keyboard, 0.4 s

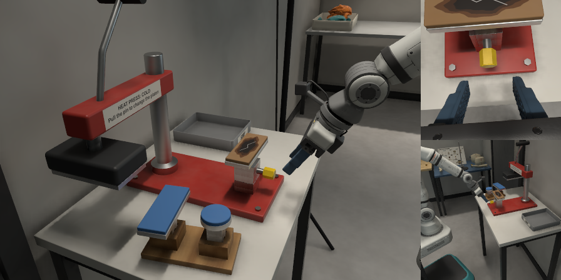R 170 391 658, -48 85 23, 42 0 91, 52. Camera 506, -1 45 89, 100 3 0

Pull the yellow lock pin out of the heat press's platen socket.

> a22 f18 w8 e1 x10
